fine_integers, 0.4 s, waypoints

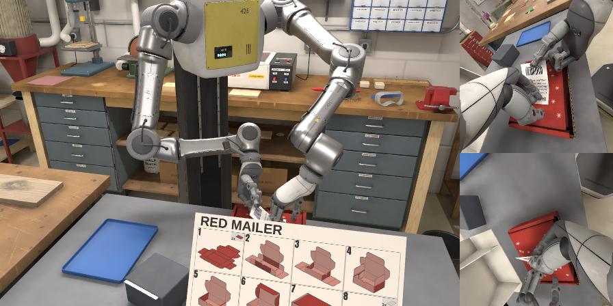R 508 -178 951, 94 -29 -19, -24 -12 -96, 0, tips 17 40 134, 18 59 137, 7 49 68, -11 47 60. L 575 -113 923, -5 15 -99, 24 96 13, 20, tips 16 -32 134, 24 -68 135, 7 -68 134, -11 -70 131. Base. Camera 1245 -740 1568, -76 49 -43, 54 84 -1
50842,-17822,95074,-13504,15086,-14260,0,1675,3965,13415,1760,5899,13656,675,4856,6801,-1091,4708,6020,57530,-11263,92345,-3709,-30392,-2183,1980,1552,-3191,13376,2450,-6765,13520,676,-6817,13442,-1135,-7024,13142,0,0,0

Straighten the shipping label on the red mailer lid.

48628,-19209,95219,-13499,15087,-14270,1130,1576,3291,13451,1573,7337,13248,684,4755,7632,-1084,4385,6971,57542,-11011,91828,-3669,-30369,-2319,2556,1500,-3184,13374,2549,-7467,13624,576,-7317,13742,-1138,-7018,13145,-1,-6,-1
